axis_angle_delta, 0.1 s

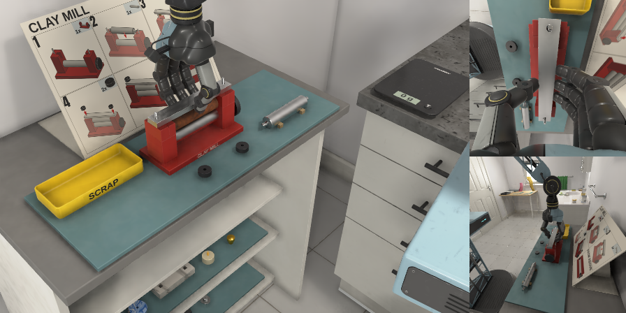R 702 4 127, 0 0 -100, 99 -16 0, 24, tips 0 -27 175, 30 20 178, 0 20 178, -30 20 177. Camera 101 723 736, 44 -64 -63, -82 -57 1

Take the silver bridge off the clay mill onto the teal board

position: -0.2 0.0 0.9; rotation: 0.11 0.95 0.30 0.1; gripper: 0.9; thumb: 0.0 2.1 -0.8; index: 0.0 -1.4 -0.5; middle: 0.0 -1.4 -0.5; ring: 0.0 -1.3 -0.4
